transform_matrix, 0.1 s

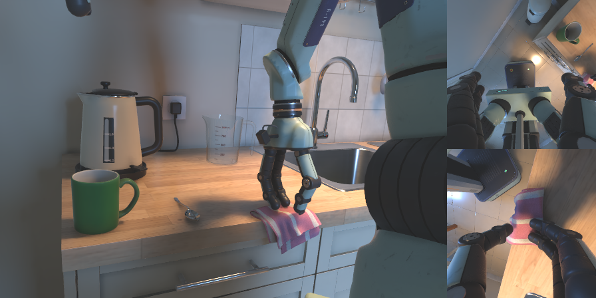R 256 -516 28, -14 9 -99, 82 -54 -16, 30, tips 0 -28 177, 15 25 178, -15 25 178. L 448 -42 356, 0 0 -100, 0 -100 0, 152, tips 0 92 177, 15 -91 178, -15 -91 178. Camera 160 179 290, 33 -92 -23, -93 -35 6
right matrix: 0.551 0.823 -0.138 0.256 0.835 -0.544 0.088 -0.516 -0.003 -0.164 -0.986 0.028; gripper: 0.030; thumb: 0.000 -0.028 0.177; index: 0.015 0.025 0.178; middle: -0.015 0.025 0.178
left matrix: 1.000 0.000 0.001 0.448 0.000 -1.000 -0.001 -0.042 0.001 0.001 -1.000 0.356; gripper: 0.152; thumb: 0.000 0.092 0.177; index: 0.015 -0.091 0.178; middle: -0.015 -0.091 0.178

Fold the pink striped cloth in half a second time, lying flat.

right matrix: 0.549 0.821 -0.158 0.266 0.836 -0.540 0.102 -0.525 -0.002 -0.187 -0.982 0.029; gripper: 0.033; index: 0.015 0.028 0.179; middle: -0.015 0.029 0.179
left matrix: 1.000 0.000 0.000 0.448 0.000 -1.000 0.000 -0.042 0.000 0.000 -1.000 0.356
